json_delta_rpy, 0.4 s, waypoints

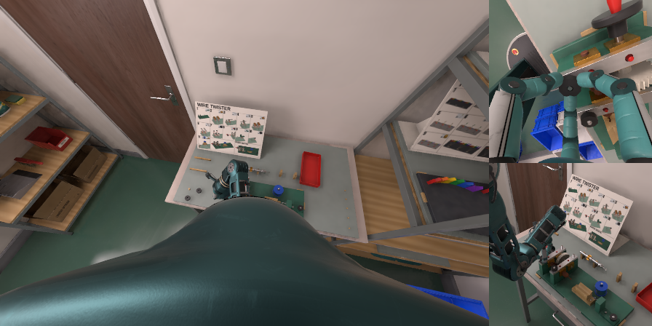R 357 112 124, 0 0 -100, 48 -88 0, 22, tips 0 -20 151, 16 9 151, -18 10 152. Base. Camera 98 6 912, 50 3 -87, 7 -100 0

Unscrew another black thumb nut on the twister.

{"arm": {"position": {"x": -0.9, "y": -1.6, "z": 0.3}, "rotation": {"roll": 0.1, "pitch": 0.2, "yaw": 0.1}, "grip": 0.20, "thumb": {"thumb_x": 0.0, "thumb_y": -3.9, "thumb_z": -0.4}, "index": {"index_x": 2.2, "index_y": 1.7, "index_z": -0.2}, "middle": {"middle_x": -3.3, "middle_y": 1.8, "middle_z": -0.3}}, "base": {"forward": -0.1, "left": 0.0, "turn_left": 0.0}}
